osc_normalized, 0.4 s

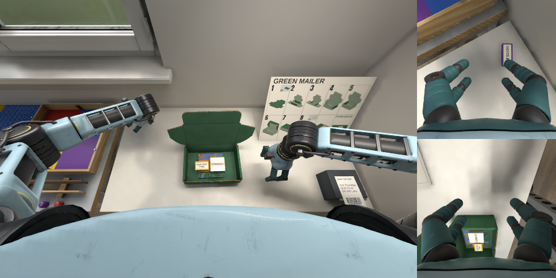R 298 -231 914, 0 0 -100, -100 -3 0, 78, tips 19 -47 131, 19 47 131, -19 47 131, -19 -47 131. L 529 322 873, 28 50 -82, 87 -50 -1, 58, tips 19 37 131, 19 -37 131, -19 -37 131, -19 37 130. Base. Head 0 62. Camera 118 0 1473, 47 0 -88, 0 -100 0

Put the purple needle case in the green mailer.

[0.000, 0.000, 0.000, 0.000, 0.000, 0.000, -0.40, 0.000, 0.000, 0.000, 0.000, 0.000, 0.000, 0.000, 0.000, 0.000, 0.000, 0.000, 0.000, 0.174, 0.060, -0.053, 0.000, 0.000, 0.000, -0.05, 0.000, 0.000, 0.000, 0.000, 0.000, 0.000, 0.000, 0.000, 0.000, 0.000, 0.000, 0.000, 0.000, 0.000, 0.000, 0.000, 0.000]
